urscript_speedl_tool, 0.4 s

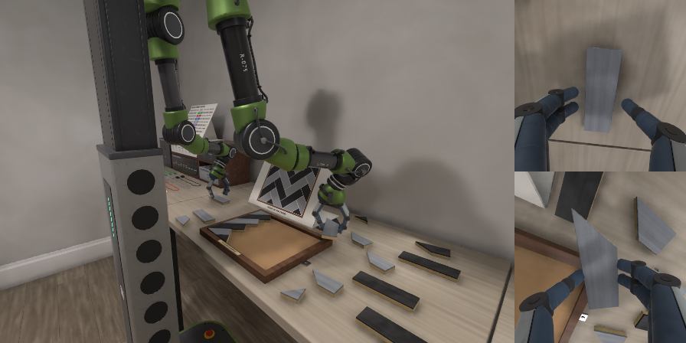R 251 368 779, 4 100 0, 93 -4 -37, 43, tips 0 -30 145, 12 30 147, -12 30 147. L -209 394 1245, 3 100 2, -76 3 -65, 59, tips 0 39 146, 12 -38 147, -12 -38 147. Base. Camera 1235, 0 21 98, 100 1 0

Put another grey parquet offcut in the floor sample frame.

speedl(in_tool([-0.029, -0.057, 0.001, -0.13, 0.12, -0.65]), a=5) # right
rq_move(198) # right
set_thumb([0.000, 0.000, 0.000]) # right
set_index([0.000, 0.000, 0.000]) # right
set_middle([0.000, 0.000, 0.000]) # right
speedl(in_tool([0.000, 0.000, 0.000, 0.00, 0.00, 0.00]), a=5) # left
rq_move(134) # left
set_thumb([0.000, 0.000, 0.000]) # left
set_index([0.000, 0.000, 0.000]) # left
set_middle([0.000, 0.000, 0.000]) # left
set_base([0.000, 0.000, 0.000])
